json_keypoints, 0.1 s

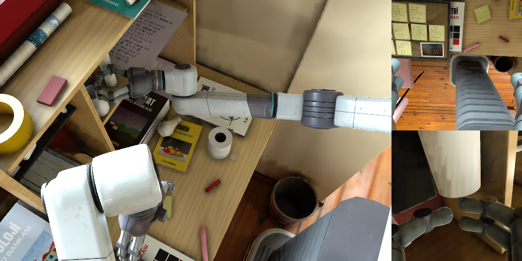R 844 -75 448, 81 58 10, -59 80 12, 6, tips 0 -13 130, 12 10 131, -12 10 131. L 513 180 549, 0 0 -100, 0 -100 0, 126, tips 0 75 145, 12 -74 147, -12 -74 147. Camera 380 273 1192, 20 -42 -89, -89 -45 1
{"right": {"points": [747.3, -144.8, 436.0, 851.5, -84.9, 446.7, 836.4, -64.6, 449.7], "thumb": [0.0, -12.9, 129.9], "index": [11.5, 9.6, 130.9], "middle": [-11.5, 9.8, 130.5]}, "left": {"points": [513.5, 180.3, 669.0, 513.3, 107.2, 549.0, 513.2, 253.3, 549.0], "thumb": [0.0, 75.2, 145.4], "index": [11.5, -74.1, 146.5], "middle": [-11.5, -74.1, 146.5]}}

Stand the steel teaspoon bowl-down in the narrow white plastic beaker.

{"right": {"points": [747.3, -144.7, 436.0, 852.1, -85.6, 446.6, 836.0, -63.8, 449.8], "thumb": [0.0, -13.5, 129.9], "index": [11.5, 11.5, 130.9], "middle": [-11.5, 11.8, 130.5]}, "left": {"points": [513.7, 180.3, 669.0, 513.4, 107.3, 549.0, 513.3, 253.4, 549.0]}}
